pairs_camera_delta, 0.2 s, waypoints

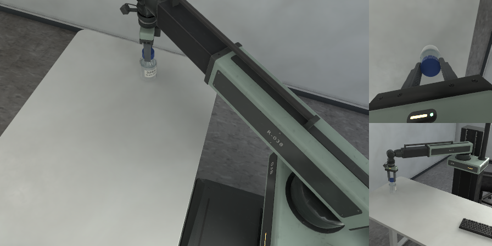R -142 -273 976, -12 49 87, 3 -87 49, 45. Camera 854, 11 -49 -86

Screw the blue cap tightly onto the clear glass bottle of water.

position x=+0 y=+1 z=+2 rotation rx=-1.8 ry=+5.9 rz=+9.8 grip=-7
